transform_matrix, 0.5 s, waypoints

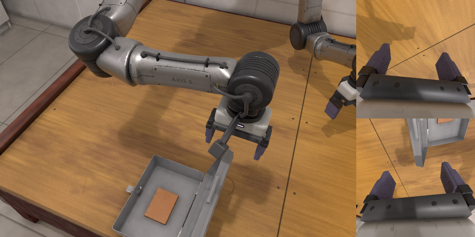R 536 -277 312, -3 -3 -100, -70 -72 4, 94. L 451 183 145, 0 0 -100, 0 -100 0, 94. Camera 823 -515 803, -60 24 -76, 37 93 0
right matrix: 0.717 -0.697 -0.026 0.536 -0.697 -0.716 -0.028 -0.277 0.001 0.038 -0.999 0.312; gripper: 0.094
left matrix: 1.000 0.000 0.000 0.451 0.000 -1.000 0.000 0.183 0.000 0.000 -1.000 0.145; gripper: 0.094

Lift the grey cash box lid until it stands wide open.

done
